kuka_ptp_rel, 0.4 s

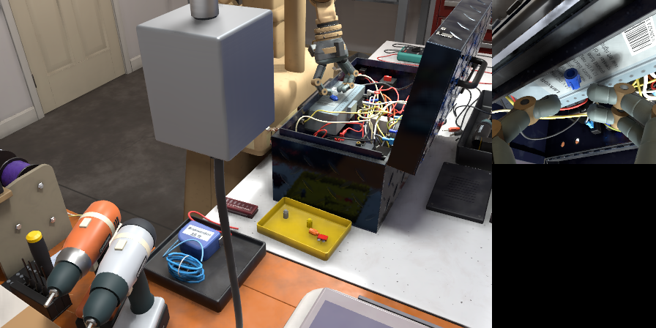R joints -104 15 126 -38 34 -27, 41 300 176, 18 27 -95, -84 54 -1, 19, tips 0 -17 108, 10 16 109, -10 16 109. Torso joints 445. Camera 991 669 647, -70 -46 -54, -52 85 -5

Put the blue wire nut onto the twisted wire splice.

PTP_REL {A1 -1.09, A2 2.95, A3 0.76, A4 -5.32, A5 -2.25, A6 8.02}
GRIP(19.3)
